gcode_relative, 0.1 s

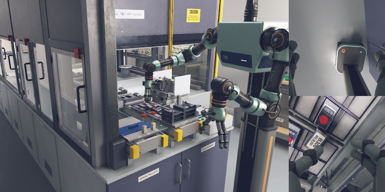R 383 -544 259, -1 0 -100, 63 78 0, 46, tips 0 -32 146, 12 31 146, -12 31 147. L 428 230 310, 13 1 -99, 2 -100 0, 126, tips 0 75 145, 12 -74 147, -12 -74 147. Base. Camera 1089 1023 798, -38 -88 -29, -92 39 0

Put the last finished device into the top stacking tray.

T1 G91 G1 X-3.0 Y-3.4 Z-2.9 A0.0 B0.0 C-4.1 S45.6
